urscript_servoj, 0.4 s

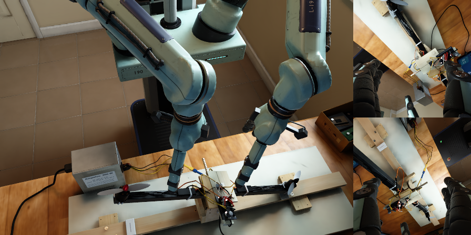R joints -3 42 20 84 -58 80 -131, 641 -118 271, 0 0 -100, -80 60 0, 152, tips 0 -92 177, 15 90 178, -15 90 178. L joints -19 45 -8 78 -19 69 141, 667 44 262, -1 -25 -97, 83 -54 13, 152, tips 0 92 177, 15 -91 178, -15 -91 178. Torso joints 530. Camera 1015 -230 945, -59 14 -79, 25 97 -1
servoj([-0.0468, 0.7246, 0.3426, 1.4673, -1.0067, 1.3962, -2.2840]) # right
rq_move(0) # right
set_thumb([0.000, -0.092, 0.177]) # right
set_index([0.015, 0.090, 0.178]) # right
set_middle([-0.015, 0.090, 0.178]) # right
servoj([-0.3316, 0.7865, -0.1376, 1.3646, -0.3320, 1.2057, 2.4536]) # left
rq_move(0) # left
set_thumb([0.000, 0.092, 0.177]) # left
set_index([0.015, -0.091, 0.178]) # left
set_middle([-0.015, -0.091, 0.178]) # left
set_torso([0.530])

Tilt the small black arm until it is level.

servoj([-0.0059, 0.7459, 0.3379, 1.5170, -0.9988, 1.2982, -2.2468]) # right
servoj([-0.3316, 0.8030, -0.1373, 1.3793, -0.3177, 1.1673, 2.4663]) # left
